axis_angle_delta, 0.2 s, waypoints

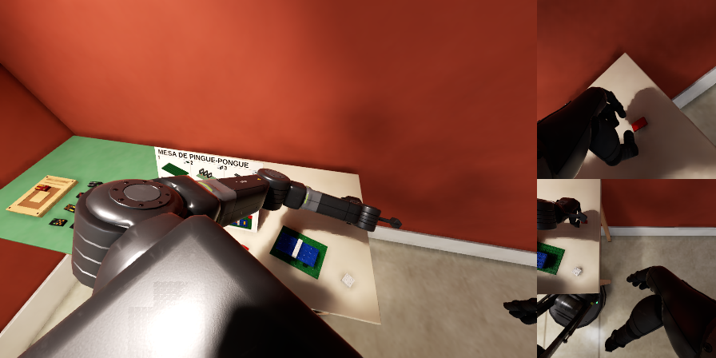R 333 -330 308, -57 29 -77, 81 8 -57, 96, tips 15 -12 123, 21 106 124, 4 106 125, -13 107 122, -28 104 102. L 527 11 35, 2 2 -100, -91 -41 -3, 12, tips 17 -27 106, 17 -66 108, 6 -43 74, -10 -40 66, -21 -39 59. Base. Head 40 52. Camera 49 45 722, 47 40 -79, 64 -77 0

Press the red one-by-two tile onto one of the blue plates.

right position: 0.0 0.0 0.0
left position: 0.6 -0.3 -1.2; rotation: -0.12 -0.99 -0.02 0.3; gripper: 1.3; thumb: 0.0 0.0 0.0; index: 0.0 -0.1 0.0; middle: 0.0 0.0 0.1; ring: 0.0 0.0 0.0; little: 0.0 0.0 0.0
base: 0.0 0.0 0.0
